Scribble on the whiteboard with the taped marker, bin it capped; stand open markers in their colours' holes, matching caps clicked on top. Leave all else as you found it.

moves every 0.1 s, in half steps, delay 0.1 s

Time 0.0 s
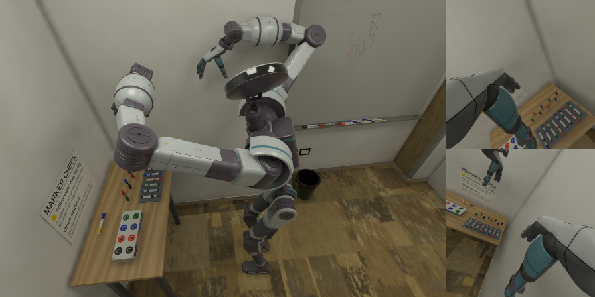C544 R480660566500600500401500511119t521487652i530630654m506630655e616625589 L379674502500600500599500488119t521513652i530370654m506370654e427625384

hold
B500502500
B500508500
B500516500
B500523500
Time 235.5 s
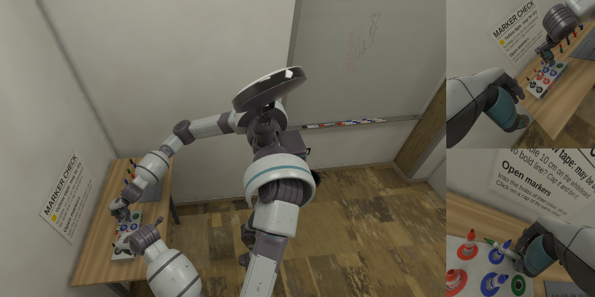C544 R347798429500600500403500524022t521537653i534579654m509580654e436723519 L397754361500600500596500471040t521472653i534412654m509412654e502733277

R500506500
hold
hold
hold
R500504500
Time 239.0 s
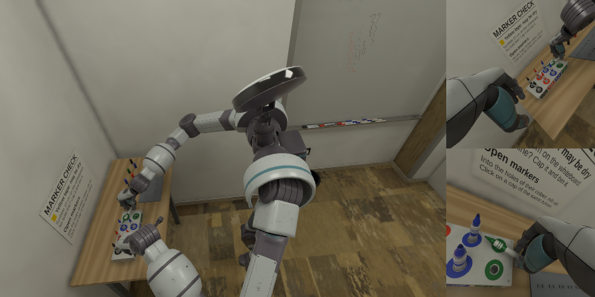C544 R352800446500600500403500524010t521542654i533573655m509572655e443722534 L397754361500600500596500471040t521472653i534412654m509412654e502733277

hold
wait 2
Rt500504499i500498499m500498499
Rt499500500i500499500m500499500
Rt500499500i500501500m500501500
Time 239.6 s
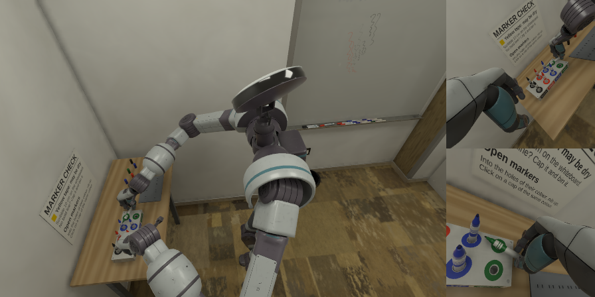C544 R351800446500600500403500524010t521542654i533573655m509572655e443722534 L397754361500600500596500471040t521472653i534412654m509412654e502733277

Rm500501500
R500502500t500499500i500502500m500502500
Ri500502500
Rt500495500i500505500m500505500
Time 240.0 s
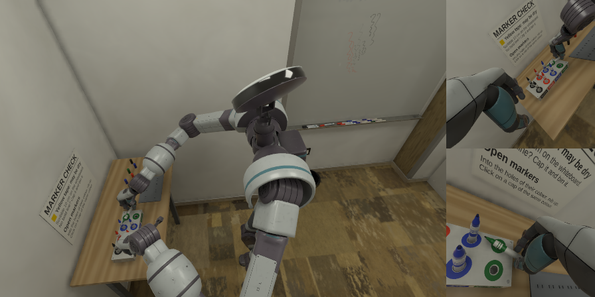C544 R351800446500600500403500524013t521541654i533574655m509574656e443722534 L397754361500600500596500471040t521472653i534412654m509412654e502733277

Rt500493499i500507499m500507499
Rt500495499i500506500
Ri500503500
hold
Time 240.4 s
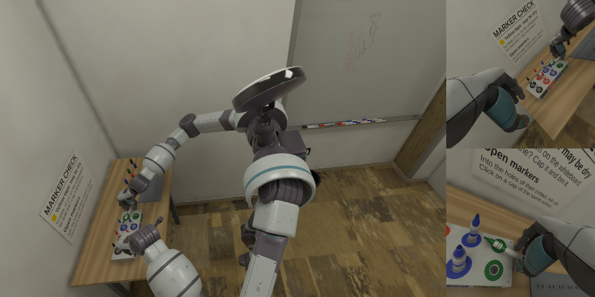C544 R351800446500600500403500524025t521535653i534581654m509580655e443722534 L397754361500600500596500471040t521472653i534412654m509412654e502733277

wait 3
R500496500
R500494500
R500480500
R500460500
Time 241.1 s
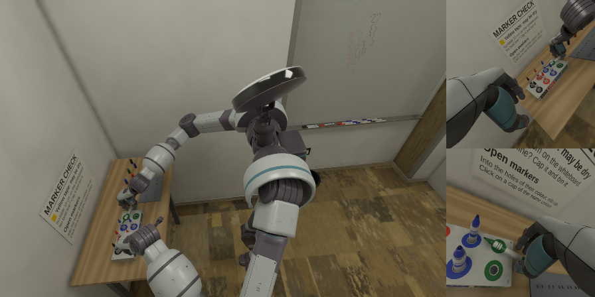C544 R351799446500600500403500524026t521535653i534581655m509581655e443722534 L397754361500600500596500471040t521472653i534412654m509412654e502733277

R500436500
R500420500e489462515
R500432500
R500466500
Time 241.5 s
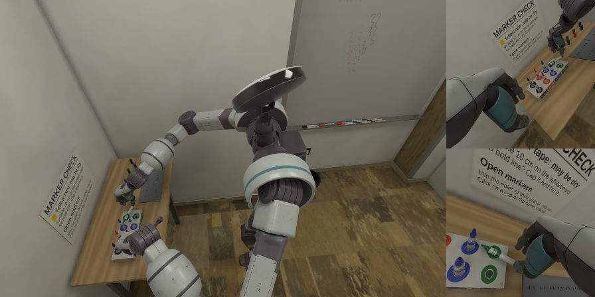C544 R351787446499600500403499524026t521535653i534581655m509581655e442717536 L397754361500600500596500471040t521472653i534412654m509412654e502733277

hold
hold
hold
hold
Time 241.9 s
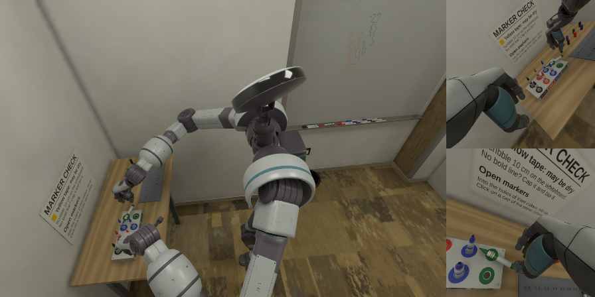C544 R351782446500600500403500524026t521535653i534581655m509581655e441715537 L397754361500600500596500471040t521472653i534412654m509412654e502733277

R494484485t501499500i500501500m500501500
R487468466t501498500i500502500m500502500
R478458444
R476468434t500499500e466486445
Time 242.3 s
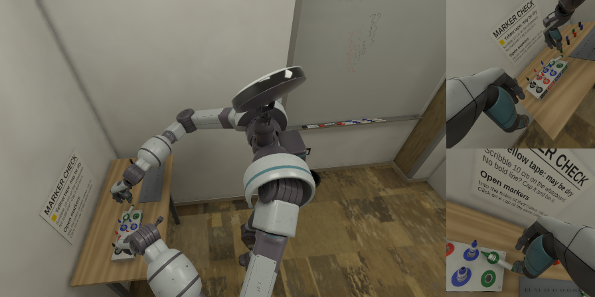C544 R350779443500600500403500524028t521534653i534582655m509582655e439714534 L397754361500600500596500471040t521472653i534412654m509412654e502733277

R484496455
R494522485
R501526502
hold
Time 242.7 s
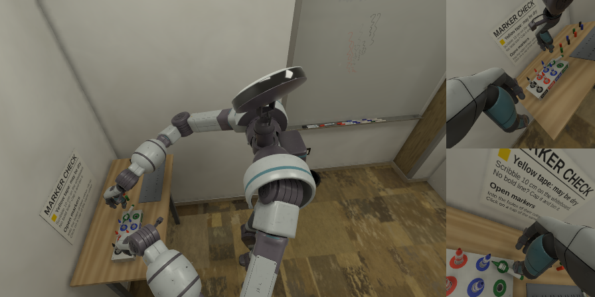C544 R347777433500600500403500524030t522533653i534583655m509583655e435714526 L397754360500600500596500471040t521472653i534412654m509412654e502733277

hold
hold
hold
hold
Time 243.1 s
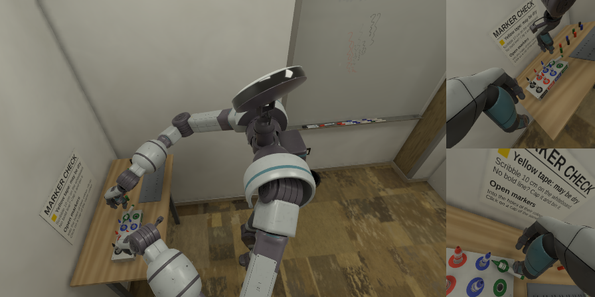C544 R347778434500600500403500524030t522533653i534583655m509583655e435714526 L397754361500600500596500471040t521472653i534412654m509412654e502733277

R506528498t500501500i500499500m500499500
R510558494t500505499i500497499m500497499
R512576491t500501500i500499500m500499500e508532488
R506572493500498500500t500504499i500498499m500498499e506528489
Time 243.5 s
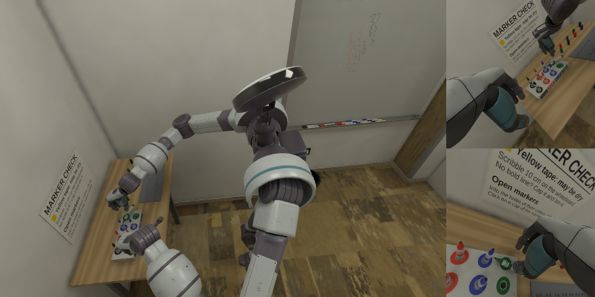C544 R348785433500600500403500524028t522534653i534582655m509582654e436717525 L397754361500600500596500471040t521472653i534412654m509412654e502733277

R503562497t500504499i500498499m500498499e509526490
R502552499t500499500i500499500m500500501e508522493
R500532500t500499500m500500501
R503522501t500502500i500499500m500499500
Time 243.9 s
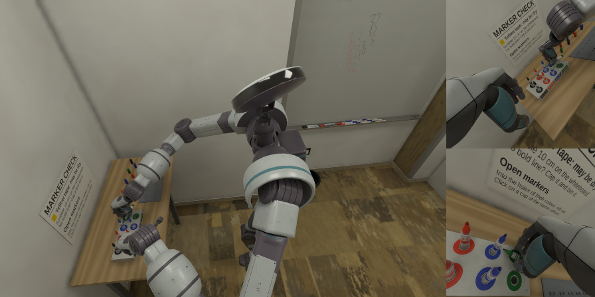C544 R349798432500600500403500523022t522538652i534580654m509580654e437723522 L397754361500600500596500471040t521472653i534412654m509412654e502733277

R502510499t500498501i500501501m500500499
Rm500501500
R500506500t500497501i500501500
Rt500497501i500501500
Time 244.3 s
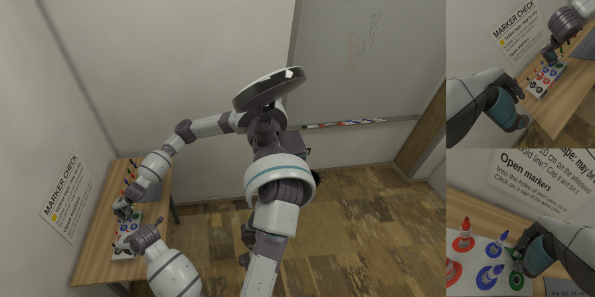C544 R349800432500600500403500523023t521537653i533580655m509581654e438724522 L397754361500600500596500471040t521472653i534412654m509412654e502733277

Rt500499501i500498500m500499500
Rt500503500i500496500m500495500
Rt500504500i500495500
Rt500504500i500495500m500495500
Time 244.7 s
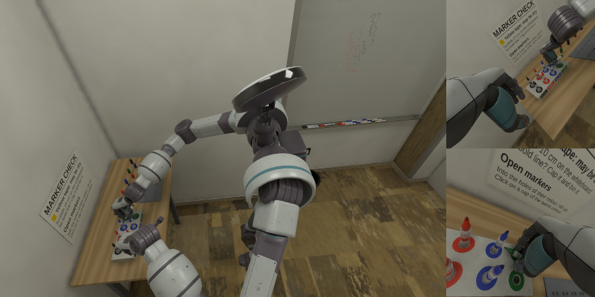C544 R349800432500600500403500523020t521537653i533578655m509579654e438724522 L397754361500600500596500471040t521472653i534412654m509412654e502733277

Rt500504500i500495500m500495500
Rt500504500i500495500m500495500
Rt500505500i500495500m500495500
Rt500506500i500495500m500495500
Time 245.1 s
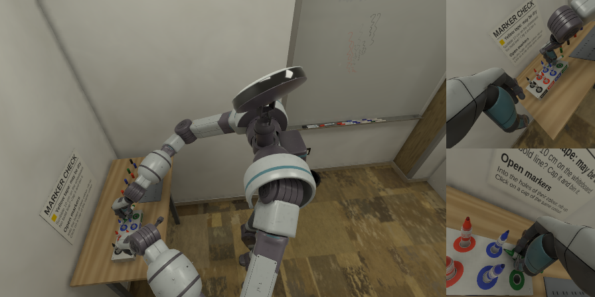C544 R349800432501600499403501523013t521539654i534572655m509573655e437724522 L397754361500600500596500471040t521472653i534412654m509412654e502733277

Rt501504499i500499500m500499500
Rt501511497i499497498m500497498
Rt502517494i499494497m500495496
Rt502519494i499493497m499493496
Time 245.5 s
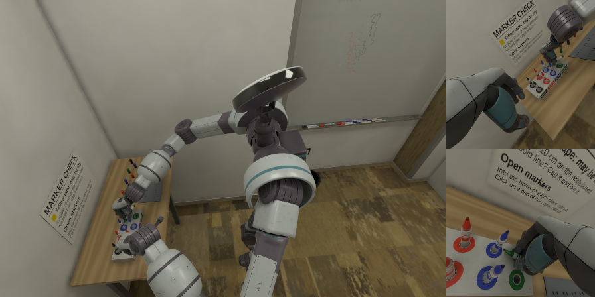C544 R349800432501600499403501523010t521540654i534571655m509571654e437724522 L397754361500600500596500471040t521472653i534412654m509412654e502733277

R501506502i499492498m499492497
Ri498492497
R501504502i498491497
hold
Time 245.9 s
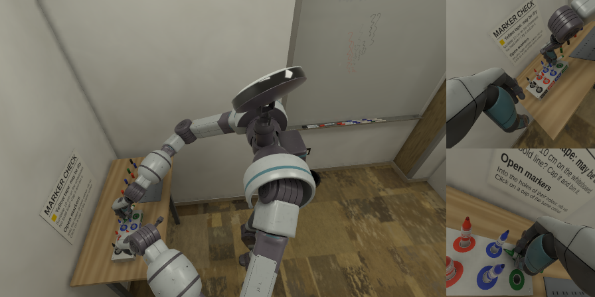C544 R349800432500600500403500523009t521542653i534571655m509571654e438724522 L397754361500600500596500471040t521472653i534412654m509412654e502733277

hold
R502502499
R502498499
R500492500
R500484500
R500478500
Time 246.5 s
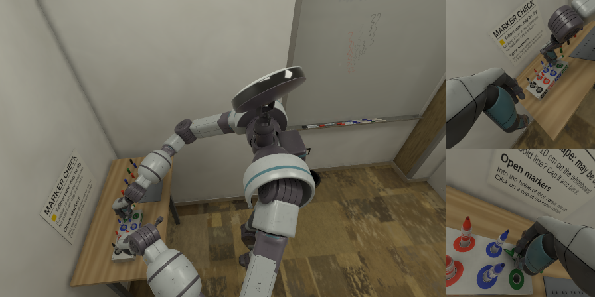C544 R349799432500600500403500523009t521542653i534571655m509571655e438724522 L397754361500600500596500471040t521472653i534412654m509412654e502733277

R500478500
R501486502
hold
R500500500
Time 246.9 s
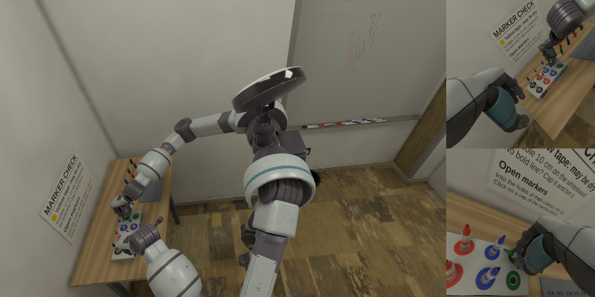C544 R349795432500600500403500523009t521542653i534571655m509571655e437722523 L397754361500600500596500471040t521472653i534412654m509412654e502733277

hold
hold
hold
R501488502495498498500t501514496i499493498m500493497
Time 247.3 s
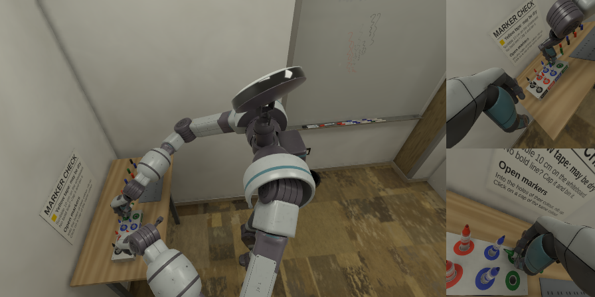C544 R349795432500600500403500523009t521542653i534571655m509571655e437722523 L397754361500600500596500471040t521472653i534412654m509412654e502733277

R499476503490498495500t501513497m500494497
R498474505480494493500t501512497i499494498e511486532
R498482507470490490500t501511497m499495498e519490542
R497484510466490490500i499495498e525496546
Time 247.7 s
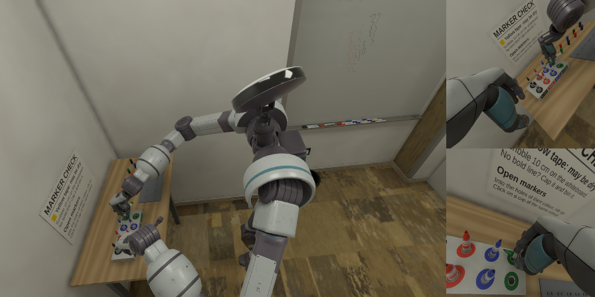C544 R349791432503600492402505521009t521541653i534570655m509571654e438721527 L397754361500600500596500471040t521472653i534412654m509412654e502733277

R498486507463492489500t501510497e526502544
R498486507462492491500
R498484507463492493500
R497484508461494494500
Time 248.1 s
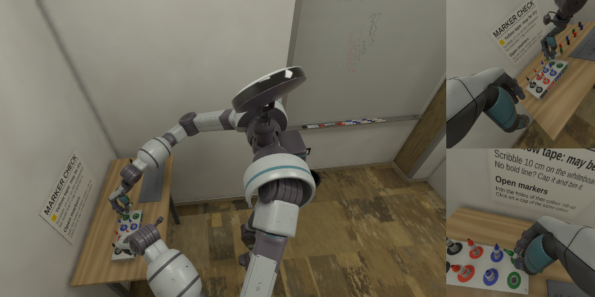C544 R349787432512594468402516511009t521541653i534570655m509571655e443720536 L397754361500600500596500471040t521472653i534412654m509412654e502733277

R497484510460494496500t501509498i499496499m500496498
R499488509461494498500
R497486510461496498500
R498486507461498498500
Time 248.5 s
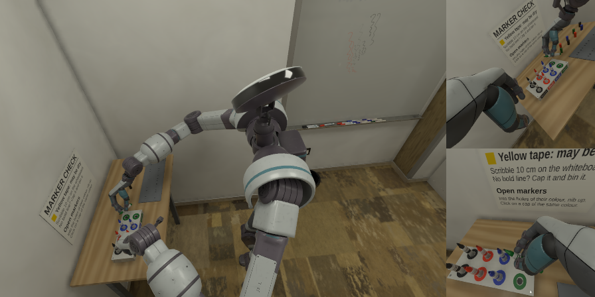C544 R349783433517581444402521501009t521541653i534571655m509571655e450723543 L397754361500600500596500471040t521472653i534412654m509412654e502733277

R498488507461500500500
R497490508460500503500e533528513
R497488508461502505500
R497488508462504506500
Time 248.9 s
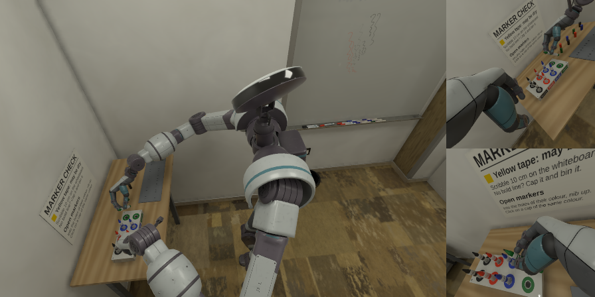C544 R349779433518562424402520493009t521541654i534571655m509571655e456728546 L397754361500600500596500471040t521472653i534412654m509412654e502733277

R497496508462504506500
R498510507462504506500
R498520505462506506500
R501528502461508509500
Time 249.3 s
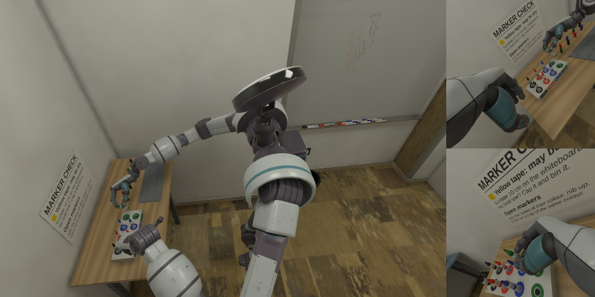C544 R347776434514540409401513491009t521541653i534571655m509571655e464740544 L397754361500600500596500471040t521472653i534412654m509412654e502733277

R503528501461510511500
R504530500463510510500
R504528499465510509500
R504524499472508506500
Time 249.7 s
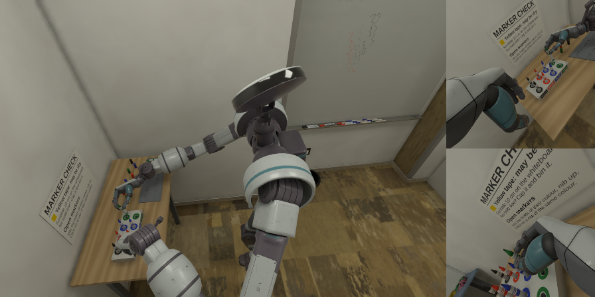C544 R347780435506515401400504494009t521541653i534571655m509571655e476760530 L397754361500600500596500471040t521472653i534412654m509412654e502733277

R504518499481506505500
hold
R501506497496502500500
hold
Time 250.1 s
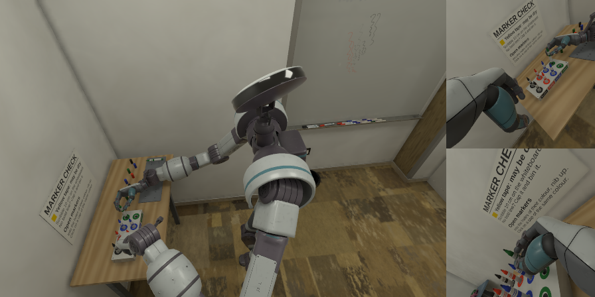C544 R347783435502501400400500498009t521541653i534571655m509571654e481769519 L397754361500600500596500471040t521472653i534412654m509412654e502733277

hold
R498500501497500499500
R494502500496500495500
R496506500
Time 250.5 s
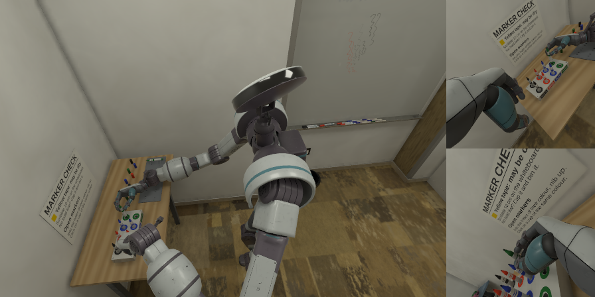C544 R347783435501499400400500499009t521541653i534571655m509571654e481770518 L397754361500600500596500471040t521472653i534412654m509412654e502733277

R498508501
R500510500
R500510500
R500512500
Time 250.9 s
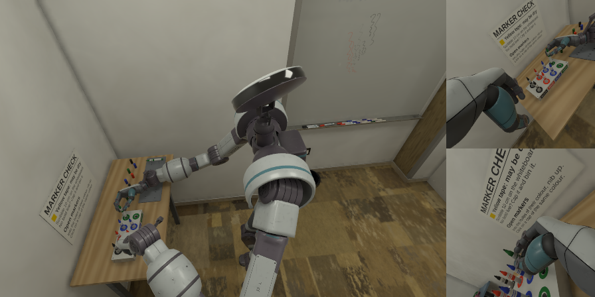C544 R346785435501498400400502499009t521541653i534571655m509571654e480770517 L397754361500600500596500471040t521472653i534412654m509412654e502733277

R500514500
R500518500
R500522500502500499500
R500524500508500499500e497496508
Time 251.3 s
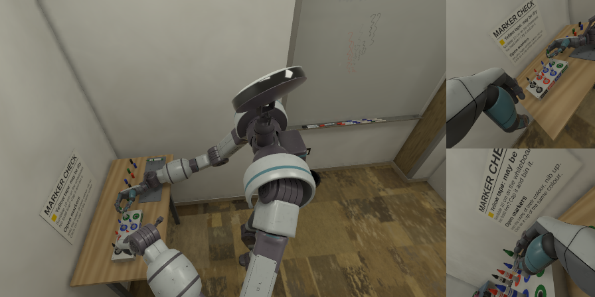C544 R346788435501498400400502499009t521541653i534571655m509571655e480770515 L397754361500600500596500471040t521472653i534412654m509412654e502733277

R500522500515500500500e495490519
R500518500513500501500e494490517
R499512503509500501500e496492512
R501510502506500500500
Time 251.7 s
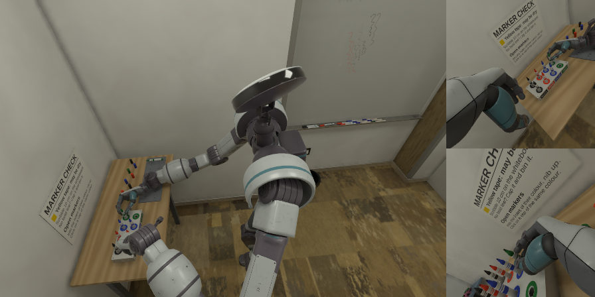C544 R346793435501506400400502499009t521541653i534571655m509571654e479769517 L397754361500600500596500471040t521472653i534412654m509412654e502733277

R500502500
hold
hold
Rt501506499m500497499
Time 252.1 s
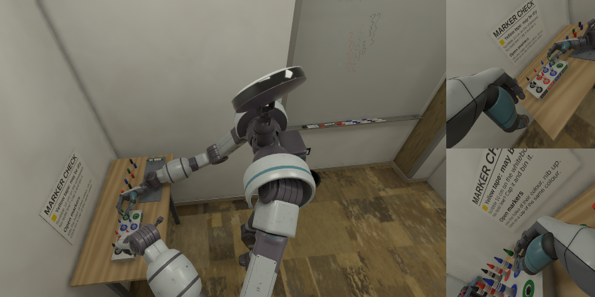C544 R346794435501508400400502499009t521542653i534571655m509571654e479768518 L397754361500600500596500471040t521472653i534412654m509412654e502733277

Rt500502500i500499500m500499500
Rt500499500i500501500m500501500
hold
Ri500501500m500501500
Rt500499500i500501500m500501500
Rt500497500i500503500m500503500
Rt500494500i500508500m500507500
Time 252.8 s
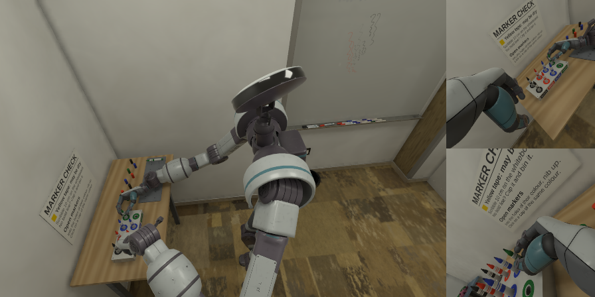C544 R346794435501508400400502499012t521540654i534572655m509572654e479768518 L397754361500600500596500471040t521472653i534412654m509412654e502733277

Rt500492500i500511500m500510500
Rt500495500
hold
hold
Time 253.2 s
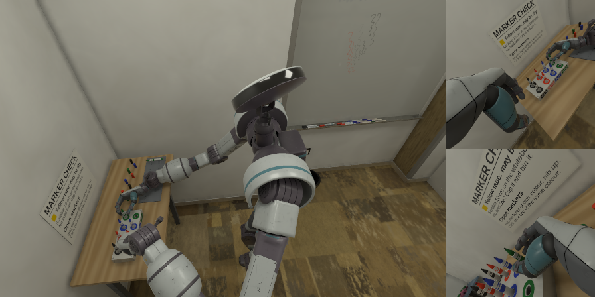C544 R346794435501508400400502499029t521533654i534582655m509582654e479768518 L397754361500600500596500471040t521472653i534412654m509412654e502733277

hold
Ri500499500
hold
R499500503
R500496506
R500482517
R498466529501500497500
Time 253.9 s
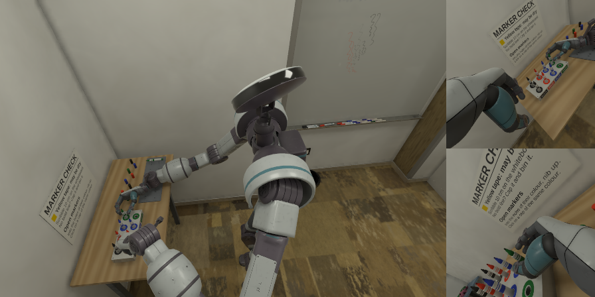C544 R346794436501508400400502499030t521532654i534583655m509583654e479768518 L397754361500600500596500471040t521472653i534412654m509412654e502733277

R497458542511498489500
R496460551520498479500
R496470555525498475500
R497478553527498475500
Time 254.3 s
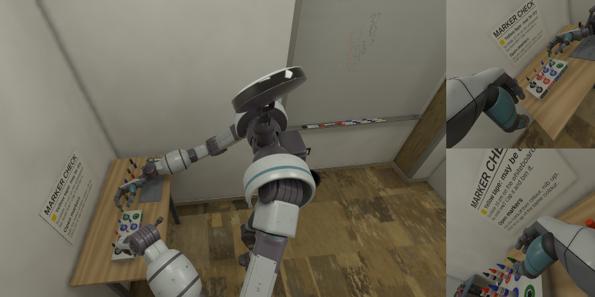C544 R346786444502516401401510499030t521532654i534583655m509583654e477760533 L397754361500600500596500471040t521472653i534412654m509412654e502733277

R496482551528500474500e460392589
R493482552529500476500e460390574
R494484556529502476500
R495484558529502476500
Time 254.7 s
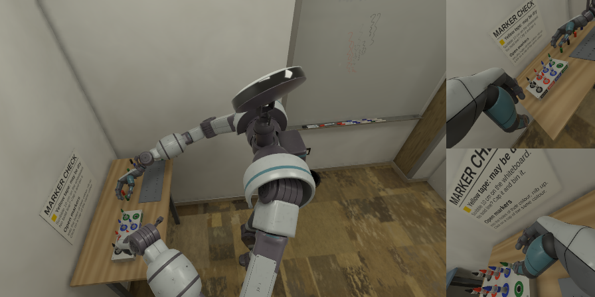C544 R345783455507534406404529503030t521532654i534583655m509583654e469738552 L397754361500600500596500471040t521472653i534412654m509412654e502733277

R495486558529504476500
R493486559529504476500
R494486560529506476500
R492486561530508478500
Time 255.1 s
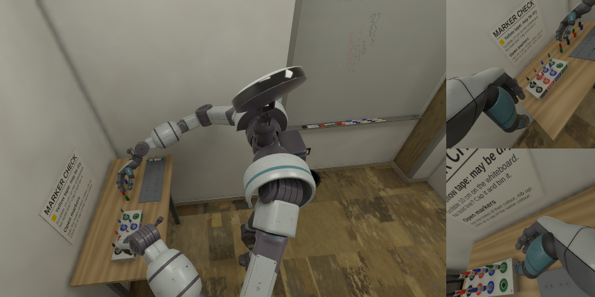C544 R344781468512551415411544514030t521532654i534583655m509583654e464721559 L397754361500600500596500471040t521472653i534412654m509412654e502733277

R492484563531508479500
R492484563531508479500
R493486565531510479500e477452502
R494486567531512481500
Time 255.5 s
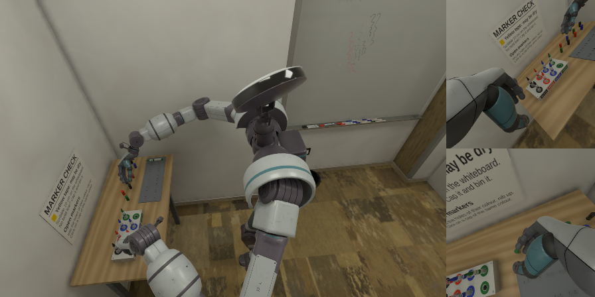C544 R343779482516566426421553530030t521532654i534583655m509583654e460711562 L397754361500600500596500471040t521472653i534412654m509412654e502733277

R493484569530514484500
R495486564529514486500
R496490549523510489500
R497494531516506492500
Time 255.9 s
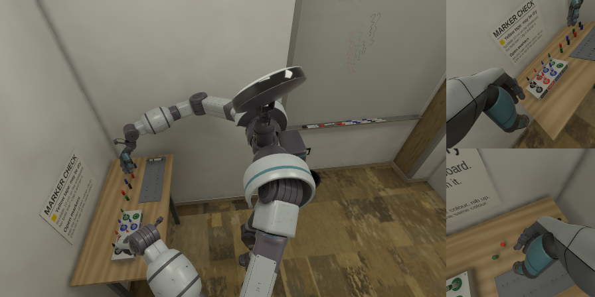C544 R341776498517578440432553550030t521532654i534583655m509583654e457702562 L397754361500600500596500471040t521472653i534412654m509412654e502733277

R499498513509504496500
hold
hold
hold
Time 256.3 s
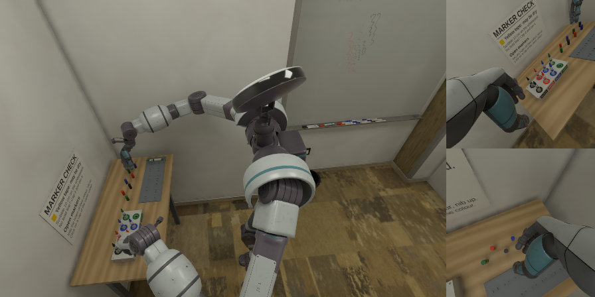C544 R341776503517582446436551557030t521532654i534583655m509583654e456701562 L397754361500600500596500471040t521472653i534412654m509412654e502733277

hold
Re504524494
Re509544490
Re508550488
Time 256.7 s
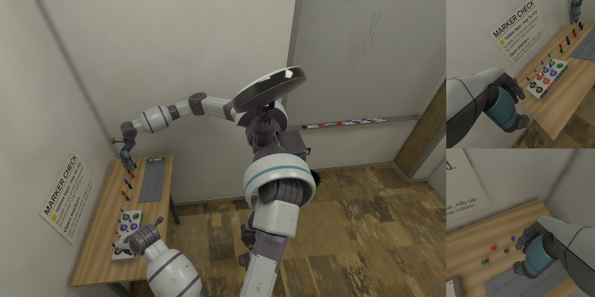C544 R341775503517582446436551557030t521532654i534583655m509583654e456703561 L397754361500600500596500471040t521472653i534412654m509412654e502733277

R500502500e508548486
Re507548484
Re508548482
Re506550478
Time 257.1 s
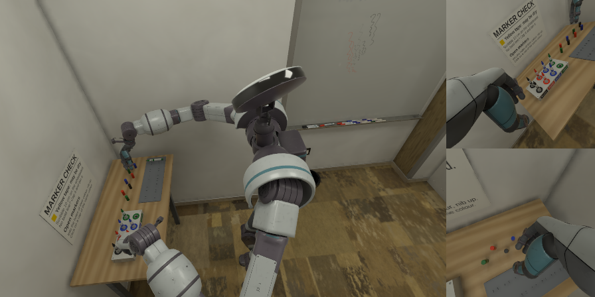C544 R341775503517582446436551557030t521532654i534583655m509583654e458713558 L397754361500600500596500471040t521472653i534412654m509412654e502733277

Re506548476
Re505548474
Re504548471
Re504548466
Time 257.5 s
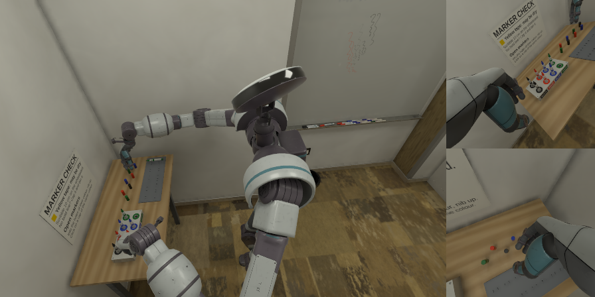C544 R341775503517582446436551557030t521532654i534583655m509583654e459724553 L397754361500600500596500471040t521472653i534412654m509412654e502733277

Re502538471
hold
hold
hold
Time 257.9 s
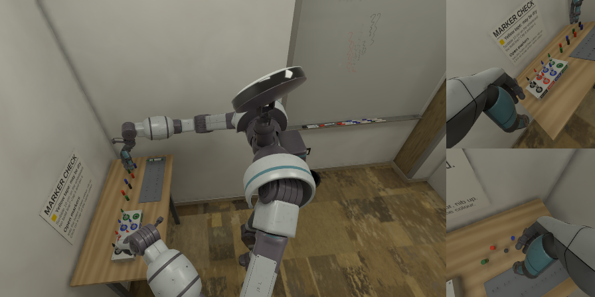C544 R341776503518582446436551557030t521532654i534583655m509583654e460731548 L397754361500600500596500471040t521472653i534412654m509412654e502733277

R500500500
hold
R502502506502502499500
R508500520506506500500
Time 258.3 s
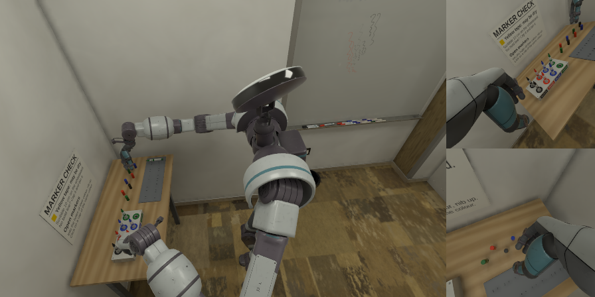C544 R341776503517582446436551557030t521532654i534583655m509583654e460731548 L397754361500600500596500471040t521472653i534412654m509412654e502733277

R515500539513512499500
R523500558517518500500
R527502569522522500500
R528502573523524499500
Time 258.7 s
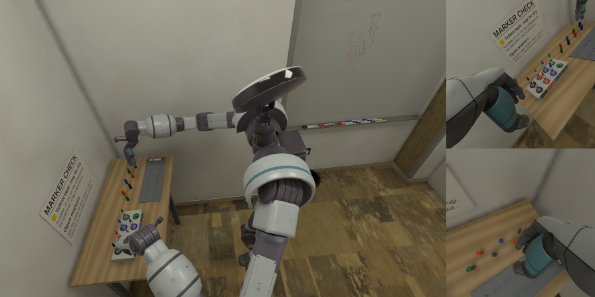C544 R344776513512588453443545569030t521532654i534583655m509583654e463730553 L397754361500600500596500471040t521472653i534412654m509412654e502733277

R528504573525524499500
R527504573525524499500
R526504572523524498500
R528504571523524498500
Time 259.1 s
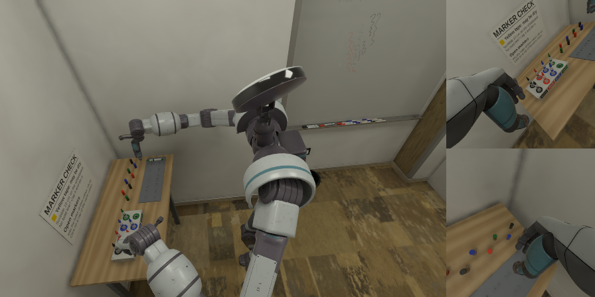C544 R350777530505595468457531585030t521532654i534583655m509583654e469728559 L397754361500600500596500471040t521472653i534412654m509412654e502733277

R528506571525524499500
R527508573525524499500e514488518
R525514570525524499500e510490515
R522528562525524499500
